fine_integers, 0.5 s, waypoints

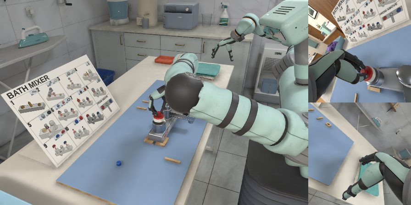R 403 -427 189, 0 0 -100, 98 -20 0, 81, tips 13 -10 103, 20 89 104, 6 90 105. L 549 87 130, 0 0 -100, -77 -64 0, 9, tips 13 -27 104, 20 -49 105, 5 -50 105. Base. Camera 264 759 587, 36 -79 -50, -92 -40 -3
40346,-42736,18874,-24340,-19824,1,8060,1285,-1038,10329,1975,8920,10426,559,8977,10534,54890,8698,12986,28445,-13306,-29,946,1267,-2737,10405,1988,-4924,10520,502,-4962,10487,0,0,0

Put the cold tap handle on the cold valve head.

40350,-42744,18868,-24339,-19823,-5,8060,1288,-1045,10350,1969,8927,10456,553,9007,10569,54998,8823,12663,28429,-13299,-22,0,1257,-3315,10235,1931,-4664,10438,479,-4628,10336,3,4,1
